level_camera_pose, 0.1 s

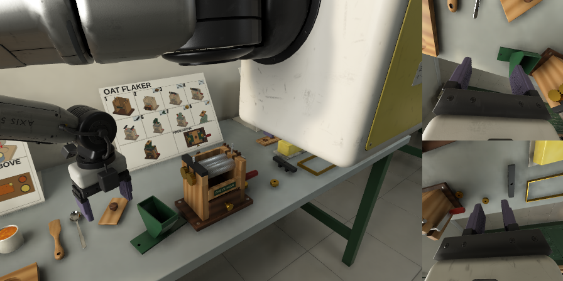R 196 342 739, 0 100 0, 85 0 52, 34. L -223 362 428, 0 100 0, 70 0 72, 75. Base. Camera 1349, 0 45 89, 100 1 0
R549586435500600500585500552034 L444590357500600500570500572075 B500500500

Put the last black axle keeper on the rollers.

R556592439501600500586499551034 L444591357
